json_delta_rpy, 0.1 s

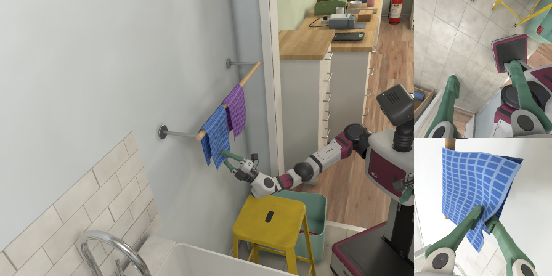R 701 -244 999, 56 -57 60, 42 -43 -80, 2. L 270 288 953, 0 0 -100, 0 -100 0, 100. Camera 1024 827 1799, -21 -82 -54, -93 34 -15

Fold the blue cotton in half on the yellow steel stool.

{"right": {"grip": 0.00}}
